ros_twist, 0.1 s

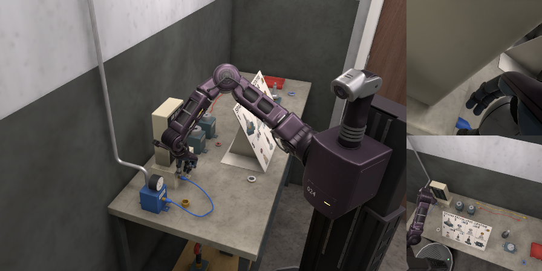R 368 -419 73, 16 6 -99, -90 -41 -17, 26, tips 13 20 105, 20 59 106, 5 59 105, -8 34 55, -18 33 48. Base. Camera 824 464 878, -44 -72 -54, -85 52 1

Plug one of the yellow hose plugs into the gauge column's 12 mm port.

twist: {linear: {x: -0.038, y: 0.045, z: 0.069}, angular: {x: -0.02, y: -0.11, z: 0.51}}
gripper: {position: 0.026}
thumb: {thumb_x: 0.000, thumb_y: 0.000, thumb_z: 0.000}
index: {index_x: 0.000, index_y: 0.000, index_z: 0.000}
middle: {middle_x: 0.000, middle_y: 0.000, middle_z: 0.000}
ring: {ring_x: 0.000, ring_y: 0.000, ring_z: 0.000}
little: {little_x: 0.000, little_y: 0.000, little_z: 0.000}
cmd_vel: {linear: {x: 0.000, y: 0.000}, angular: {z: 0.00}}
